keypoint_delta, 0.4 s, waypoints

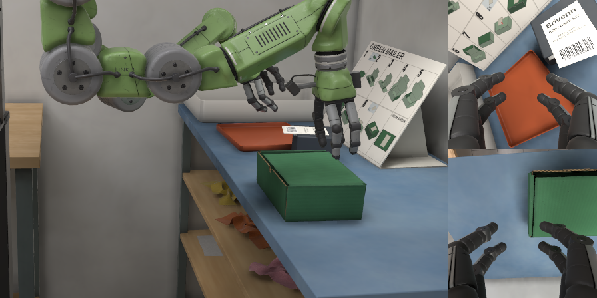R 237 365 1380, 17 98 4, -19 0 98, 62, tips 19 -44 146, 18 34 147, -18 34 147, -18 -35 147. L 148 394 1935, 60 76 26, -28 50 -82, 62, tips 19 43 147, 18 -35 147, -18 -34 147, -18 33 147. Base. Camera 531, 1 27 96, 100 -5 0

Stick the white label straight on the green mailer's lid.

R500500500495500527505500474t500518500i500488500m500488500r500512500 L482511478533467528530475464t500483500i500511500m500510500r500490500 B500500500
